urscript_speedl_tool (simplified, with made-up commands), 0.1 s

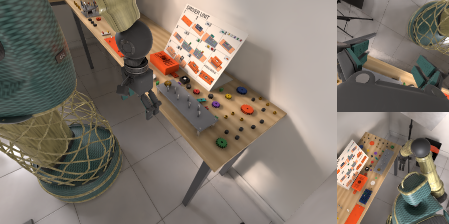R -67 426 393, 0 100 1, -74 -1 68, 112. Base. Camera 568, 5 75 66, 100 -7 0

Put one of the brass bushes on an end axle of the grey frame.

speedl(in_tool([0.000, 0.000, 0.000, 0.00, 0.00, 0.00]), a=5)
rq_move(0)
set_base([0.000, 0.000, 0.63])
